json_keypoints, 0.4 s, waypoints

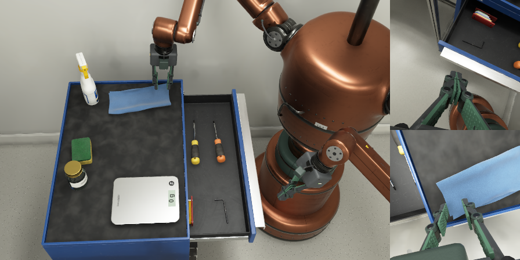R 444 -504 170, 5 -4 -100, 72 -69 6, 34. L 514 115 163, 35 -25 -90, -57 -82 0, 0. Camera 1183 295 1369, -45 -38 -81, -67 74 2
{"right": {"points": [438.3, -499.2, 290.1, 424.7, -485.3, 168.7, 463.8, -522.9, 172.1]}, "left": {"points": [471.9, 144.8, 271.0, 508.5, 107.0, 162.8, 519.9, 123.4, 162.7]}}

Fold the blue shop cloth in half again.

{"right": {"points": [427.4, -489.6, 266.1, 410.0, -476.2, 145.1, 453.0, -509.5, 147.4]}, "left": {"points": [472.1, 144.0, 271.0, 508.8, 106.2, 162.7, 520.2, 122.6, 162.7]}}
